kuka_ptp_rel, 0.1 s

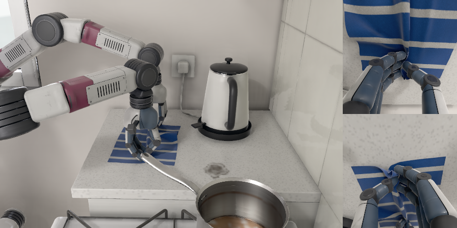R joints 133 -2 76 42 112 93 49, 741 -3 929, -1 0 -100, -99 10 1, 0, tips 0 -13 145, 23 -2 145, 0 5 147, -23 -2 145. L joints 155 -3 6 57 -3 -70 1, 762 178 929, 2 0 -100, -99 10 -2, 1, tips 0 14 145, 23 2 146, 0 -4 148, -23 -1 146. Torso joints 70. Camera 843 -807 1416, -2 91 -41, 100 2 0

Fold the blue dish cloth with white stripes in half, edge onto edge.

R: PTP_REL {A1 0.20, A2 -0.10, A3 0.08, A4 -0.28, A5 0.08, A6 0.28, A7 -0.13}
L: PTP_REL {A1 0.05, A2 0.05, A3 0.01, A4 -0.53, A5 0.02, A6 -0.76, A7 -0.05}
L: GRIP(0.5)
